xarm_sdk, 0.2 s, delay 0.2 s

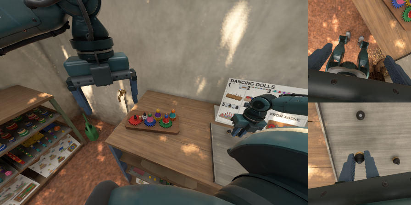R 233 -548 95, 0 0 -100, -54 -84 0, 20. L 352 -14 376, 0 0 -100, 0 -100 0, 110. Base. Camera 108 -33 552, 72 -30 -62, -39 -92 0
right.set_servo_cartesian([232.5, -547.9, 94.8, -179.9, -0.2, -33.0])
right.set_gripper_position(154)
left.set_servo_cartesian([351.8, -14.2, 376.4, -180.0, 0.0, 0.0])
left.set_gripper_position(850)
base.move(0.0, 0.0, 0.0)

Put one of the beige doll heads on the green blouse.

right.set_servo_cartesian([269.2, -485.3, 130.1, -179.8, 0.1, -30.9])
right.set_gripper_position(98)
left.set_servo_cartesian([352.1, -14.1, 376.5, -180.0, 0.0, 0.0])
